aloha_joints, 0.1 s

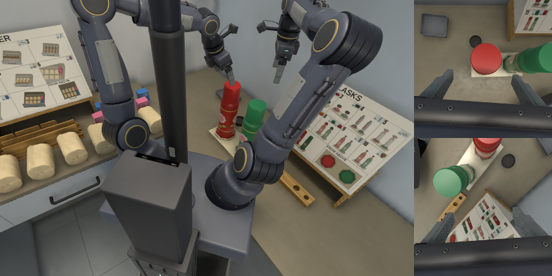R joints -20 13 -7 86 -18 86 100, 435 -213 395, 1 0 -100, 100 9 1, 100. L joints -25 19 16 101 -22 51 3, 423 -26 352, 28 -29 -91, -73 -69 0, 100. Torso joints 569. Base. Camera -345 -141 819, 67 15 -73, 26 -96 4
[-0.434, 0.333, 0.283, 1.765, -0.391, 0.893, 0.052, 0.91, -0.341, 0.222, -0.117, 1.496, -0.320, 1.503, 1.743, 0.91, 0.569, 0.000, 0.000, 0.000]

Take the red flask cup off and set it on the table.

[-0.439, 0.382, 0.278, 1.782, -0.412, 0.822, 0.056, 0.91, -0.341, 0.222, -0.117, 1.496, -0.320, 1.503, 1.742, 0.91, 0.569, 0.000, 0.000, 0.000]
